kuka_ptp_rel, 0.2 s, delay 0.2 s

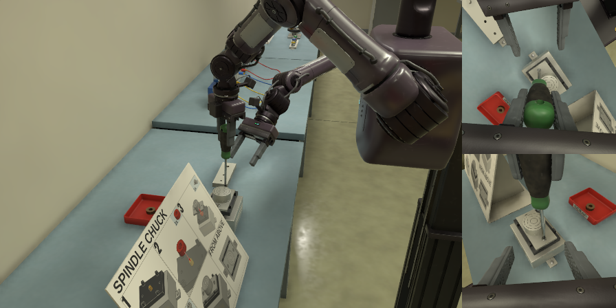R joints 46 73 -68 125 -29 -3 -116, 444 -99 162, 37 70 -62, 88 -47 0, 70. L joints 132 -5 -131 90 -44 41 -124, 480 -44 243, 1 -1 -100, -75 66 -1, 31. Torso joints 782. Base. Camera 240 1005 741, 19 -87 -45, -98 -21 0

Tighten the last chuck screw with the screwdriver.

R: PTP_REL {A1 0.01, A2 -0.06, A3 -0.01, A4 -0.05, A5 -0.02, A6 -0.02, A7 -0.01}
L: PTP_REL {A1 -3.59, A2 1.73, A3 4.11, A4 -1.88, A5 -6.95, A6 -2.00, A7 20.83}
L: GRIP(0.0)
